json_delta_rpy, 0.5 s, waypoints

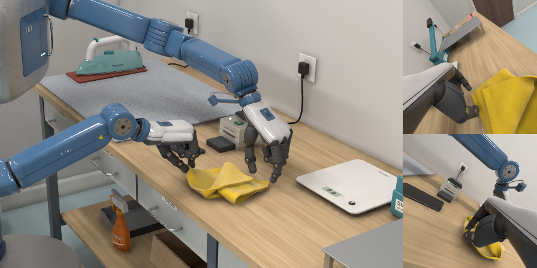R 707 -184 43, 31 25 -92, 72 56 40, 0, tips 20 55 177, 23 77 179, 9 64 89, -14 61 79, -31 59 72. L 922 -179 43, -2 1 -100, -85 53 2, 31, tips 21 -31 176, 22 -105 178, 9 -62 106, -14 -57 94, -30 -55 84. Camera 1087 -1848 861, -19 90 -39, 98 21 2

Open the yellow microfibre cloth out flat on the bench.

{"right": {"position": {"x": 0.5, "y": 0.2, "z": 0.6}, "rotation": {"roll": 0.0, "pitch": -0.1, "yaw": 0.0}, "thumb": {"thumb_x": 5.2, "thumb_y": 33.1, "thumb_z": -13.4}, "index": {"index_x": 6.4, "index_y": -31.5, "index_z": -14.0}, "middle": {"middle_x": 0.0, "middle_y": 0.1, "middle_z": -0.1}, "ring": {"ring_x": -0.1, "ring_y": -0.4, "ring_z": 0.3}, "little": {"little_x": 0.7, "little_y": -0.4, "little_z": 0.4}}, "left": {"position": {"x": -4.7, "y": -7.3, "z": -14.0}, "rotation": {"roll": -0.1, "pitch": -0.6, "yaw": 0.1}, "grip": 0.22, "thumb": {"thumb_x": 0.2, "thumb_y": -0.4, "thumb_z": 0.0}, "index": {"index_x": 0.0, "index_y": 1.0, "index_z": 0.0}, "middle": {"middle_x": -0.1, "middle_y": 0.0, "middle_z": -0.5}, "ring": {"ring_x": -0.1, "ring_y": 0.0, "ring_z": -0.3}, "little": {"little_x": 0.3, "little_y": 0.0, "little_z": 0.0}}}
